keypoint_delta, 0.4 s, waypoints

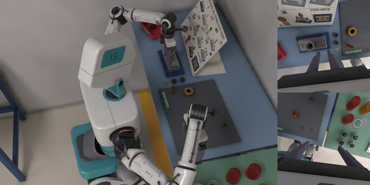R 173 1252 631, 0 100 0, 32 0 -95, 128. L 100 1310 1195, 0 100 -1, 20 -1 -98, 33. Base. Camera 1425, -4 81 59, 100 4 0

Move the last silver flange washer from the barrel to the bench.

R500500500 L510486585500501502500500502 B500500500
